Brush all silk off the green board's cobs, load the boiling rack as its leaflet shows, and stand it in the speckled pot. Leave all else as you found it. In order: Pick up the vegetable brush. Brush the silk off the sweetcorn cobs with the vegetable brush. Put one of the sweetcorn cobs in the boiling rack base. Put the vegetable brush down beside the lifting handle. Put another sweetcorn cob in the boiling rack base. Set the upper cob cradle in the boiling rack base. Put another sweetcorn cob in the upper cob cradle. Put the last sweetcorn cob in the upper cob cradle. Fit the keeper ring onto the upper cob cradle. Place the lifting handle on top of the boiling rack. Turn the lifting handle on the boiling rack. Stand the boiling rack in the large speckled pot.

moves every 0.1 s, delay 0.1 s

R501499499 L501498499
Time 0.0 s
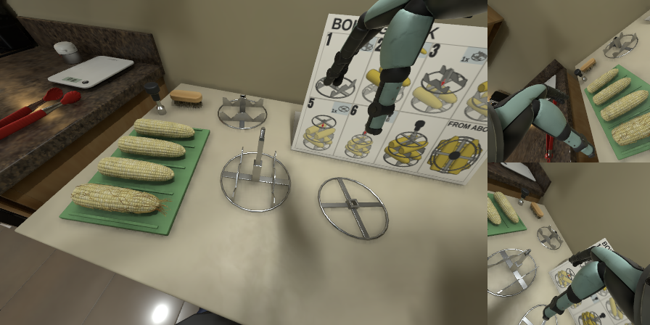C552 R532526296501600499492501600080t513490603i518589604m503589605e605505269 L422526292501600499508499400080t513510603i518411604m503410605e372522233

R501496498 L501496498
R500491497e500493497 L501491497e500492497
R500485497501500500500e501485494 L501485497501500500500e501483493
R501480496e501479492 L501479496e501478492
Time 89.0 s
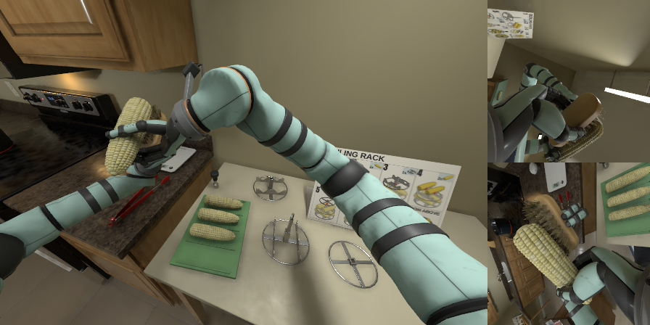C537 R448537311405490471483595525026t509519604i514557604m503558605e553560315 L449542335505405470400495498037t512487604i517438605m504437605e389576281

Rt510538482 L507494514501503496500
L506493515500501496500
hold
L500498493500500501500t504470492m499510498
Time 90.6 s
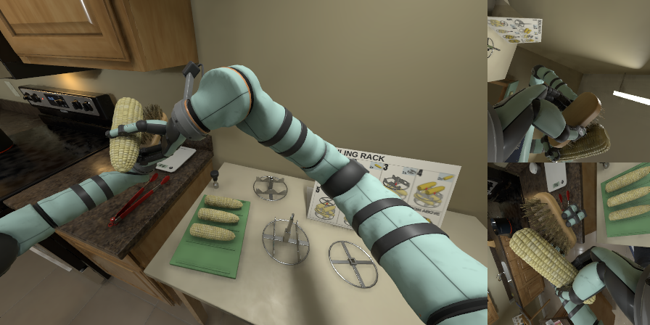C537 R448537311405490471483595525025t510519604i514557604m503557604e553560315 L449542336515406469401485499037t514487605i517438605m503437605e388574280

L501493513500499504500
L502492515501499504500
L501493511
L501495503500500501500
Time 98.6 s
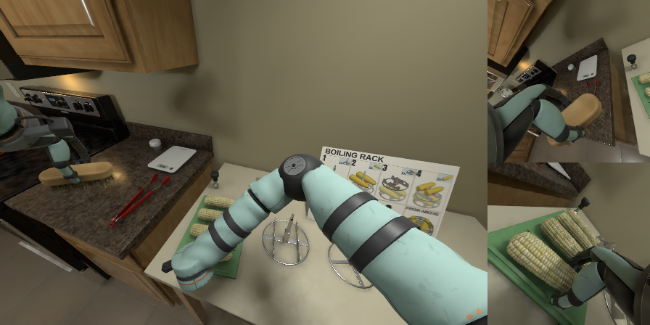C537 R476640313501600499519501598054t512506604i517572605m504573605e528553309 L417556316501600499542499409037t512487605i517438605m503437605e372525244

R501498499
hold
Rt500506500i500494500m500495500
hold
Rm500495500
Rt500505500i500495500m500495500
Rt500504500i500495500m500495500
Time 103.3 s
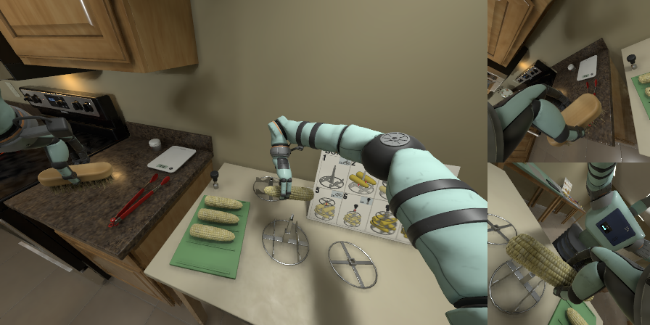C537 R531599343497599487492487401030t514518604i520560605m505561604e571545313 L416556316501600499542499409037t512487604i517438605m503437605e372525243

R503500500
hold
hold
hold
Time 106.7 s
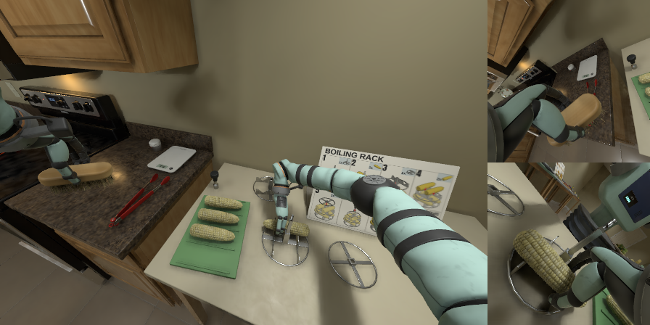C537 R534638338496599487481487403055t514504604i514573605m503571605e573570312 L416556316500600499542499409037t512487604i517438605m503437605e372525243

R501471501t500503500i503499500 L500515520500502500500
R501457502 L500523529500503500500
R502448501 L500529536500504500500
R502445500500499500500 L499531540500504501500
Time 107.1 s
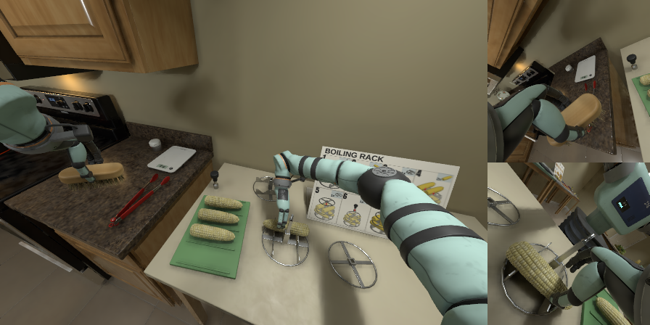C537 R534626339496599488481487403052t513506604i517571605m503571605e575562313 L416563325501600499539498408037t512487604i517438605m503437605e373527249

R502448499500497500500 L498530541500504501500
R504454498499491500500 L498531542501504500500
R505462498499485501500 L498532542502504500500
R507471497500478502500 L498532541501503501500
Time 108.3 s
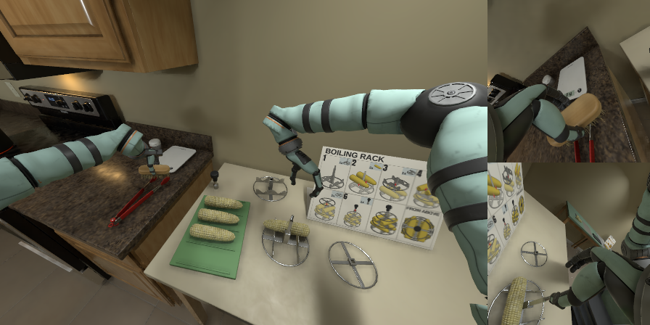C537 R544586335502599489571491430052t513507604i518572605m503571605e572521306 L413605379499600496523497403037t512487604i517438605m503437605e392552287

R512482493500467502500
R512483493501468502500 L501498499501500500500
R513482493501468502500
R513483493500468501500
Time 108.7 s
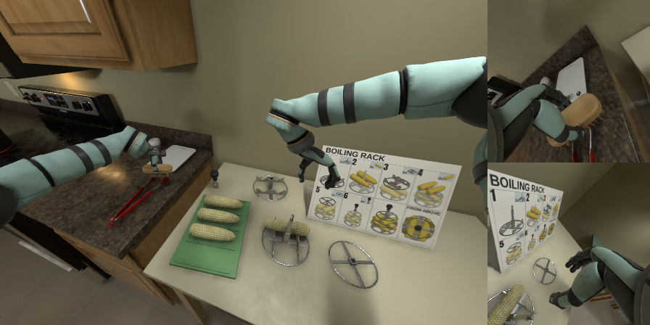C537 R549578333504600491594494468052t513507604i518572605m503571605e578510298 L413607382498600498522498403037t512487604i517438605m503437605e394554289

R512483494500468501500
R512482495500468502500
R513482495501468502500
R513483494501469502500
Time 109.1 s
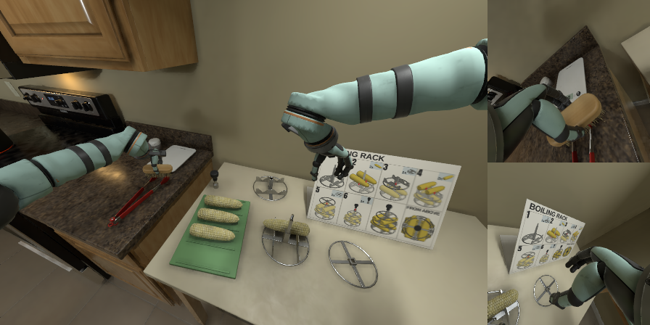C537 R555570331505600494597497524052t513507604i518572605m503571605e588504288 L413608383498600498522498403037t512487604i517438605m503437605e395554289

R513483493500469502500
R514482493500468502500
R514482494500468502500
R513483495500469503500
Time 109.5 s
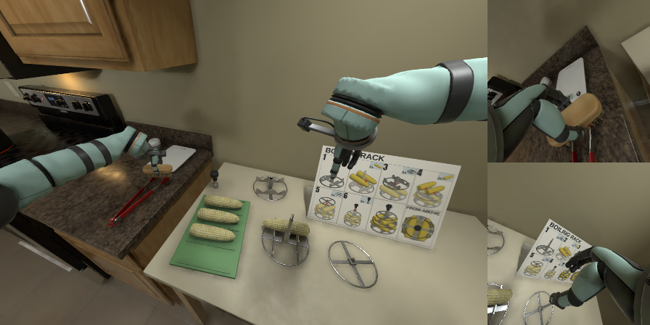C537 R560564329504600497578499563052t513507604i518572605m503571605e604504275 L413607383498600498522498403037t512487604i517438605m503437605e394554289

R512483495501470503500
R510485495501474502500
R508488495500480501500
R504493497500488500500
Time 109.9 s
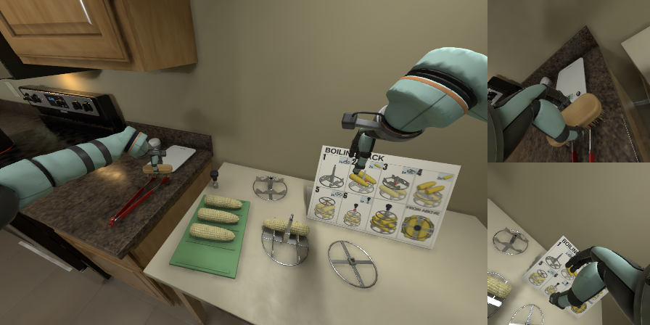C537 R566556328501600500536500593052t513507604i518572605m503571605e618513261 L413607383498600498522498403037t512487604i517438605m503437605e394554290

hold
hold
hold
hold
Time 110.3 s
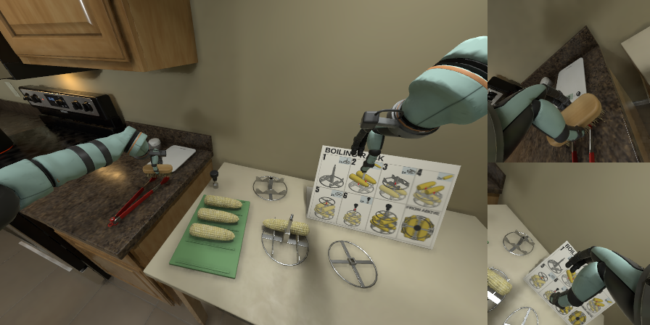C537 R567555327501600500526500597052t513507604i518572605m503571605e620516259 L413607383498600498522498403037t512487604i517438605m503437605e394554290

L499497498
R499498498 L498497498
hold
hold
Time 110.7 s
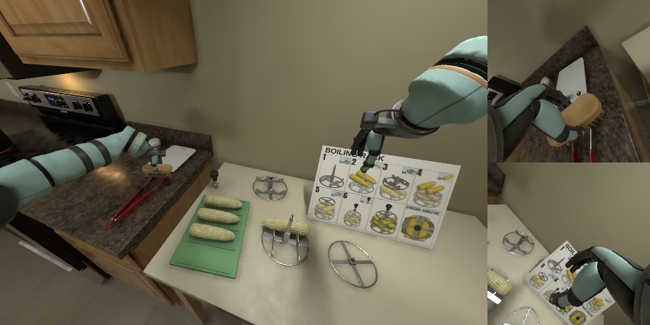C537 R567555327501600500526500596052t513507604i518572605m503571605e620516259 L412607383498600498522499403037t512487604i517438605m503437605e394554289

R500499499
hold
B500500496
B501499485
B503499469
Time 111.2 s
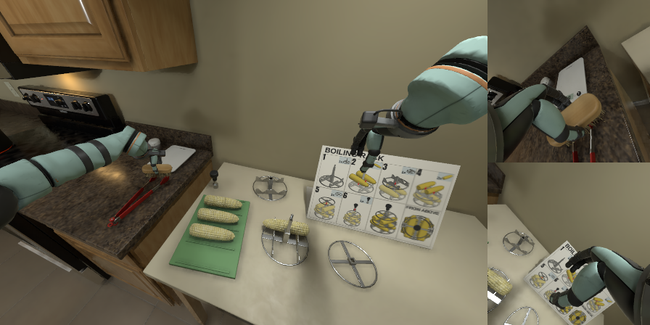C537 R567555327501600500527500596052t513507604i518572605m503571605e620516259 L412607383498600498522498403037t512487604i517438605m503437605e394554289

B505499455
B505498443
B506497436
B506497433
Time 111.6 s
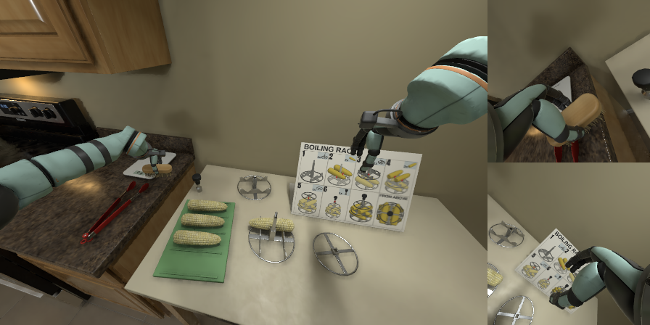C537 R567555328501600500527500596052t513507604i518572605m503571605e622516257 L412607383498600498522499403037t512487604i517438605m503437605e396554293

B506498435
B505498441
B504498450
B504499463
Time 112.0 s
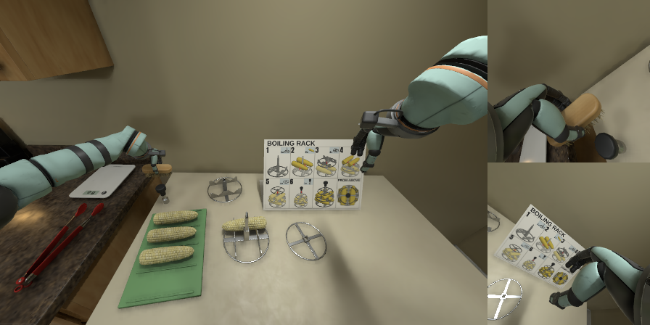C537 R566555327501600500526500596052t513507604i518572605m503571605e620516259 L412607383498600498522498403036t512487604i517438605m503437605e394554289

B502500479
hold
hold
hold
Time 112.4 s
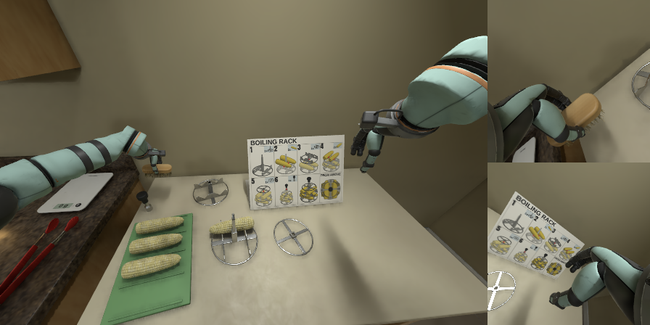C537 R566555327501600499527500596052t513507604i518572605m503571605e620516258 L412607383498600498522498403036t512487604i517438605m503437605e394554289

hold
hold
hold
L500511499
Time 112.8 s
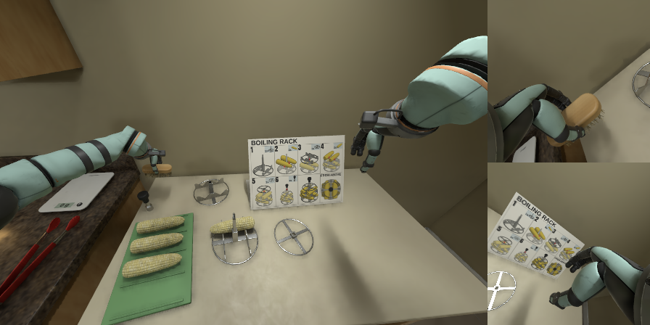C537 R567555327501600500527500596052t513507604i518572605m503571605e620516259 L412607383498600498522499403036t512487604i517438605m503437605e394554290

L500525499
L501533499
L502534499501501500500
L501528499
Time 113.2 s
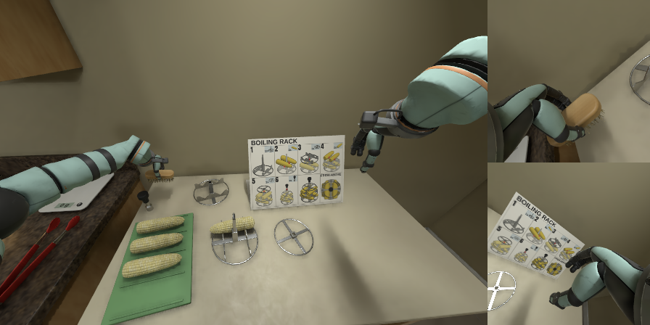C537 R566555327501600500527500596052t513507604i518572605m503571605e620516259 L412617383498600498522498403036t512487604i517438605m503437605e395559290

L501520499
L501510498
L501502498
hold
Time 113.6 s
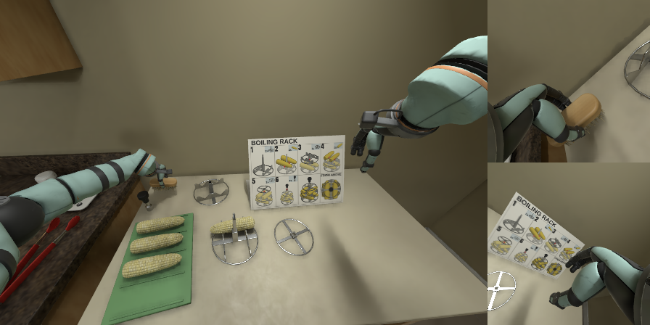C537 R567555327501600500527500596052t513507604i518572605m503571605e620516259 L413627383498600499522499402036t512487604i517438605m503437605e397564290

hold
L500506499
L500514498
L500517498
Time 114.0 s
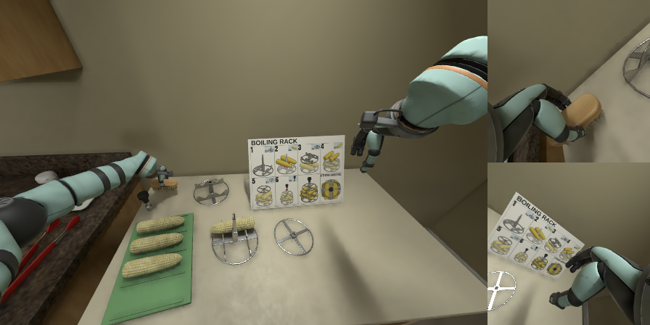C537 R566555327501600500527500596052t513507604i518572605m503571605e620516259 L413630383498600499522499402036t512487604i517438605m503437605e397565291

L501517499
L500515499500500500500
L499513498
L500506498
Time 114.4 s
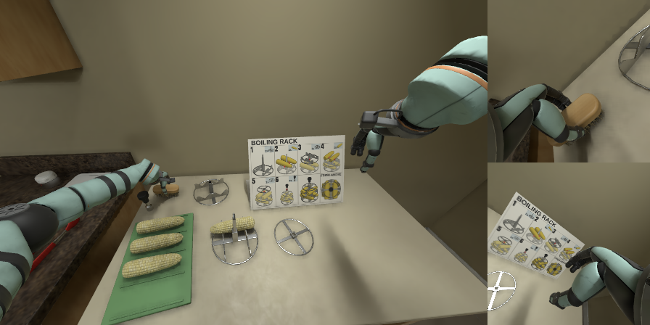C537 R567555327501600500527500596052t513507604i518572605m503571605e620516259 L413637383498600498521499402036t512487604i517438605m503437605e399570291

hold
hold
Lt501477495i500515497m501508498
Lt500492499i500505499m500503499
Lt500501500i500499500m500499500
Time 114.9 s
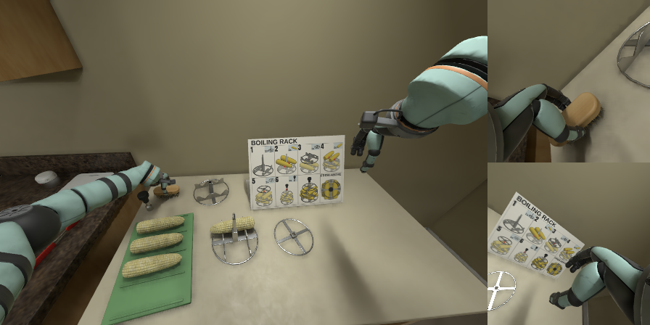C537 R566555327501600500527500596052t513507604i518572605m503571605e620516259 L413639383498600499522499402037t512487604i517438605m503437605e400571291

L500499499t500501500i500499500
Lt500501500i500498500m500498500
Lt500501500i500498500m500498500
L500498498t500505500i500494500m500494500
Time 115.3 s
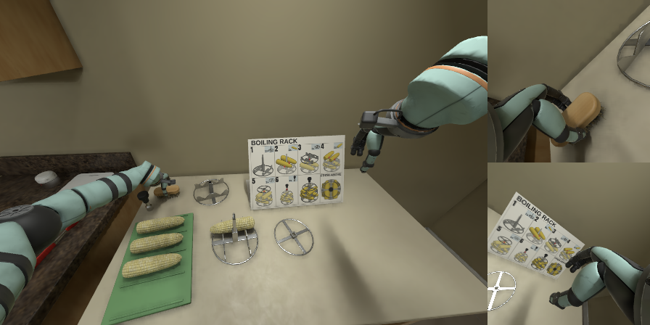C537 R566555327501600500527500596052t513507604i518572605m503571605e620516259 L413639383498600498521499402041t512489605i518436605m503435605e400571291

Lt501510499i500489500m500490500
Lt501511500i500487500m500488500
Lt501507500i500491500
Lt500503500m501495500
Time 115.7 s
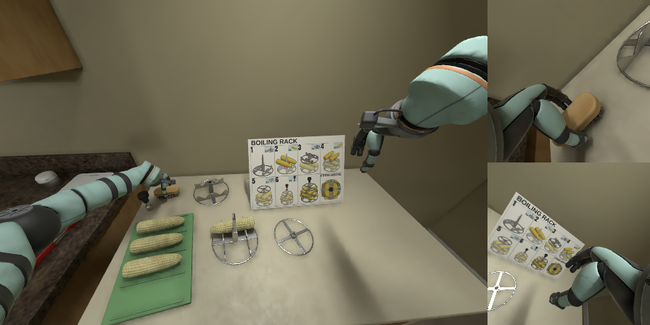C537 R566555327501600500527500596052t513507604i518572605m503571605e620516259 L413639383498600498521499402058t513497604i518426605m503426606e400571291

hold
L500496499
L499484499
L499470498
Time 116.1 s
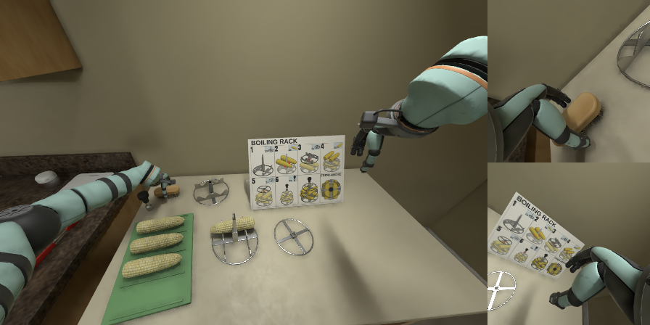C537 R566555327501600500527500596052t513507604i518572605m503571605e620516259 L413639383498600498521499402066t513500604i518422605m504422606e400571291

L501462494500496500500
L503461489500490500500
L505470482500481500500
L508479476500473500500e497485499
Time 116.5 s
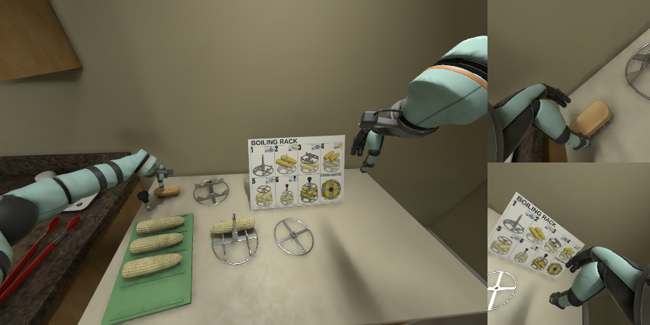C537 R567555327501600500527500596052t513507604i518572605m503571605e620516259 L413624381498600499528499404066t513500604i518422605m504421606e395561290

L508484474500469500500
L509486474499467500500e509481507
L509487473499467500500e513476509
L508487472500467500500e515474509
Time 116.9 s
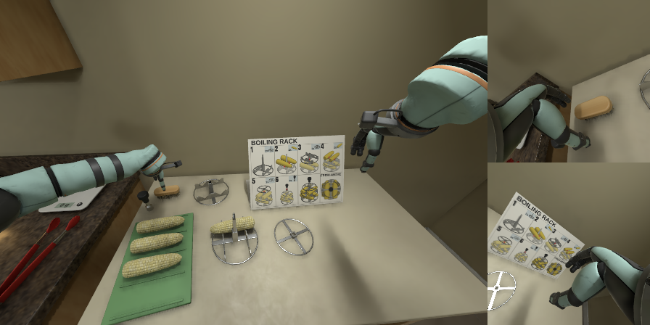C537 R567555327501600499527500596052t513507604i518572605m503571605e620516259 L417617370499600499567500426066t513500604i518422605m504421606e395554290

L508489471499467501500
L508492471499467501500
L508496472499467500500e517488509
L509498473499467500500
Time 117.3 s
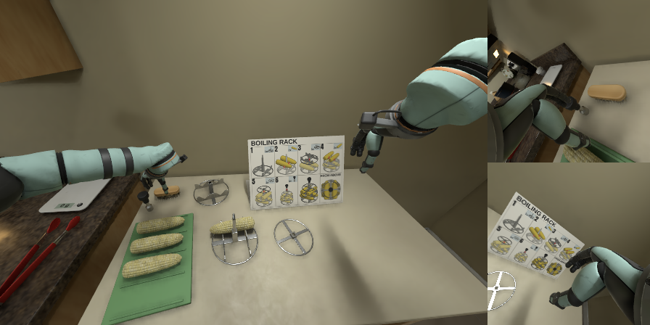C537 R566555328501600500527500596052t513507604i518572605m503571605e620516259 L420613358500600500595500468066t513500604i518422605m504421606e400545293

L508498473500467501500
L508499471500467501500
L508499470499467500500
L509498470499467500500
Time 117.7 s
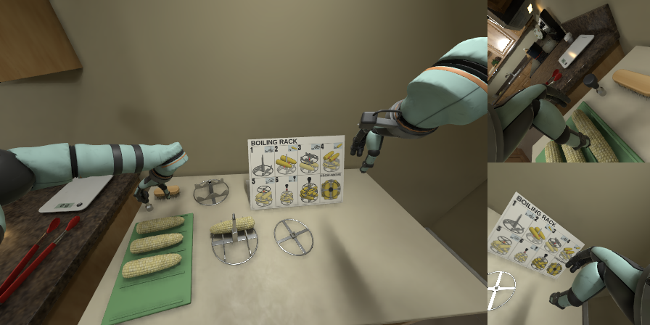C537 R566555327501600499527500596052t513507604i518572605m503571605e620516259 L423612346500600500598500517066t513500604i518422605m504421606e404542295

L509499470499467500500
L508501470500467500500
L508503470500467500500
L508505471499467499500
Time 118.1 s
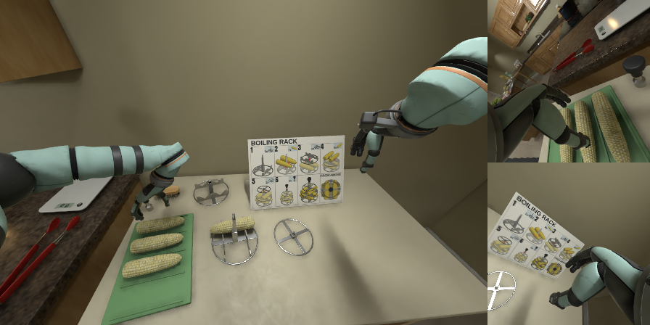C537 R566555327501600500527500596052t513507604i518572605m503571605e620516259 L427612333500600501578500563066t513500604i518422605m504421606e403544295

L508508472499467499500
L508510471500467500500
L508511471500467500500
L508511471500467499500
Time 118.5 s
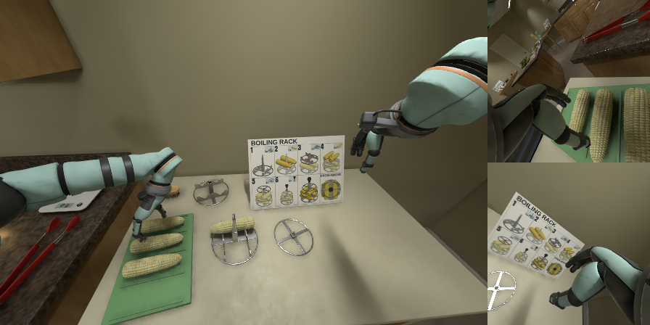C537 R566555327501600500527500596052t513507604i518572605m503571605e620516259 L431616321499600501538499592066t513500604i518422605m504421606e395554291

L507511472500469499500
L506510475499472500500
L505507480499478500500
L504505486500485499500
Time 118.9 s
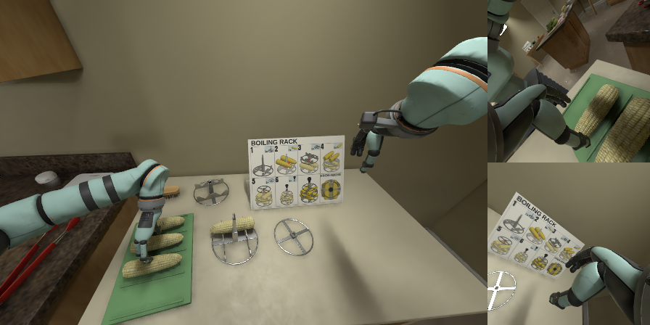C537 R567555328501600500526500596052t513507604i518572605m503571605e620516259 L434621309499600502493498600066t513500604i518422605m504421606e387569282

L503502493500492499500
hold
hold
hold
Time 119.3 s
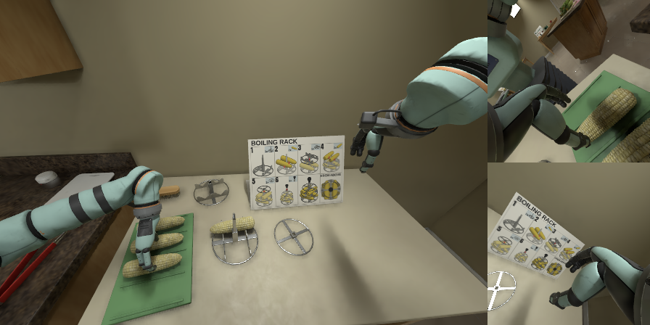C537 R566555328501600500527500596052t513507604i518572605m503571605e620516259 L436622306499600501478498598066t513500604i518422605m504421606e385574278

L500499499
hold
L500500499
hold
hold
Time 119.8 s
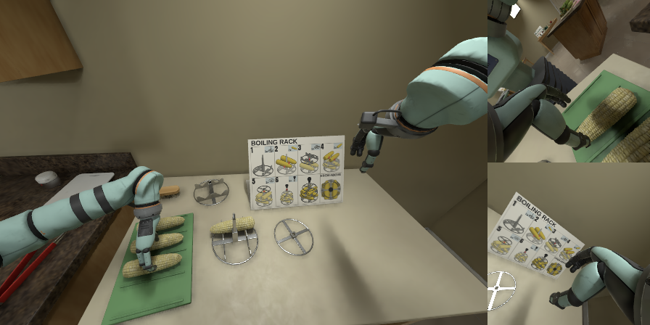C537 R566555328501600500527500596052t513507604i518572605m503571605e620516259 L436623306499600501478499598066t513500604i518422605m504421606e385574278

hold
L499511500t500494500i500505500m500505500
L499524500
L499527500i500505500
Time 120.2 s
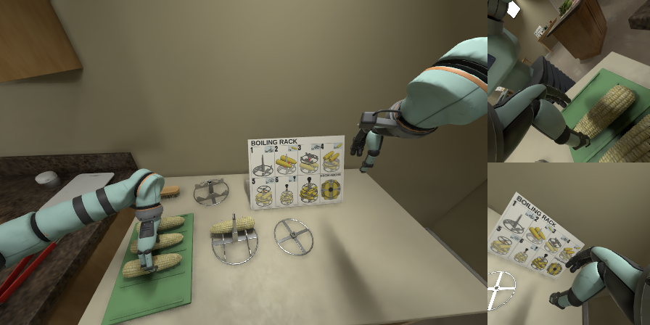C537 R566555328501600500527500596052t513507604i518572605m503571605e620516259 L435627306499600501478499598062t513498604i518424605m504423606e385575278

L500526501t500495500i500503500
L500523500t500486499i500508500m500504499
L500519499t500499500i500501500m500501500
L500511499t500503500i500499500
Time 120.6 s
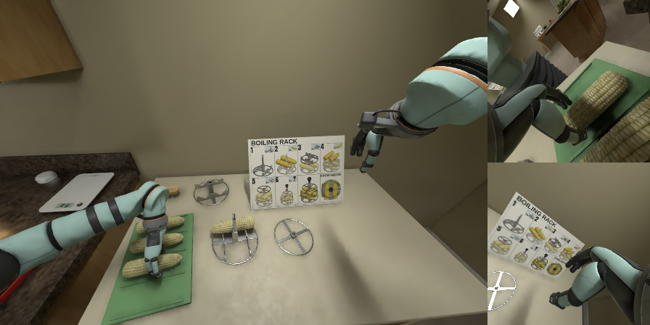C537 R566555328501600500527500596052t513507604i518572605m503571605e620516259 L435638306499600501478499598047t513488604i518430605m504428605e387581277

hold
Lt500504500
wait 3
Lt500494500i500505500m500505500
hold
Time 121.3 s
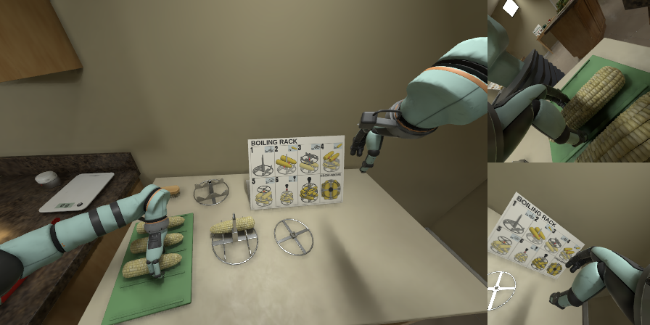C537 R566555328501600500527500596052t513507604i518572605m503571605e620516259 L435640306499600501478499598054t513494604i518428605m504427606e388582277

Li500505500m500505500
Lt500495500i500505500m500505500
Lt500496500i500505500m500505500
Lt500496500i500505500m500506500
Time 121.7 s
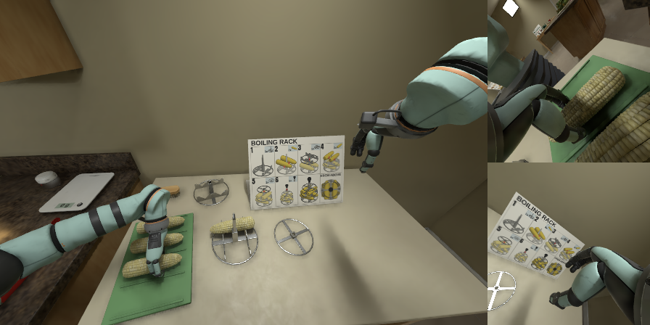C537 R566555328501600500527500596052t513507604i518572605m503571605e620516259 L435640306499600501478499598042t513488604i518433605m504433606e388582277

Lt500496500i500499500m500506500
Lt500501500i500499500m500503500
Lt501484497i500511498m500505498
Lt503468490i500522494m500510496
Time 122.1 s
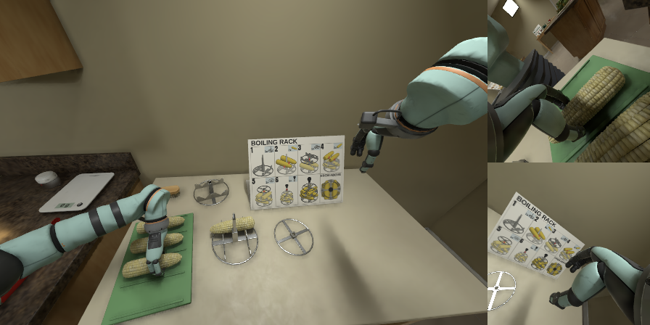C537 R566555328501600500527500596052t513507604i518572605m503571605e620516259 L435640306499600501478499598038t513487605i518435605m504437606e388582277

Lt504457482i499529490m500515494
Li499527491
L500490499t505459482i499528490m500516495
L499476499
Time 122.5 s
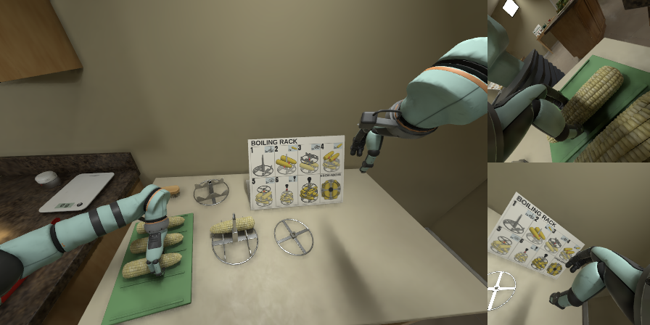C537 R566555328501600500527500596052t513507604i518572605m503571605e620516259 L435640306499600501478499598031t513482604i516438605m503439605e388582277

L499464499500502500500i501529490
L501455500500504501500t504460481
L506455501499511501500
L512462501499521501500i489524490m500516494
